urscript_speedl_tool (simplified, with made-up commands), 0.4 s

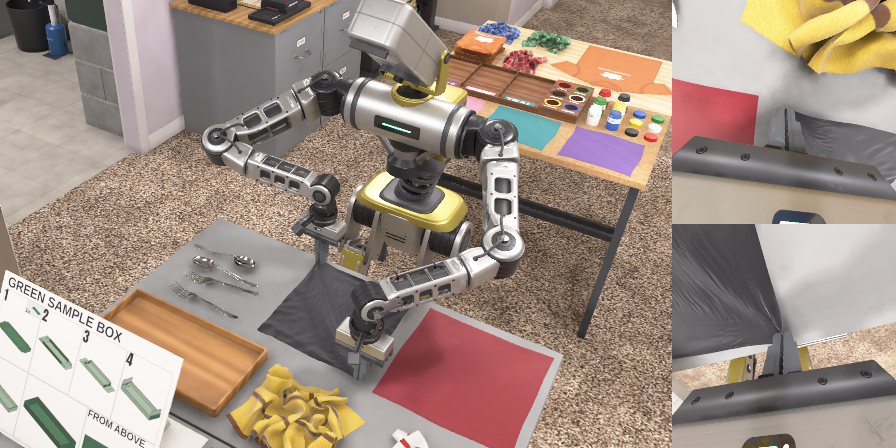R 16 1115 1362, 0 100 0, -86 0 52, 2. L 105 1112 980, -1 100 1, -86 -2 51, 2. Base. Camera 1952, 3 59 80, 100 -5 0

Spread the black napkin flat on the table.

right: speedl(in_tool([0.000, 0.004, -0.001, 0.00, 0.00, 0.00]), a=5)
right: rq_move(255)
left: speedl(in_tool([0.002, -0.002, 0.000, 0.00, 0.00, 0.00]), a=5)
left: rq_move(255)
set_base([0.000, 0.000, 0.000])
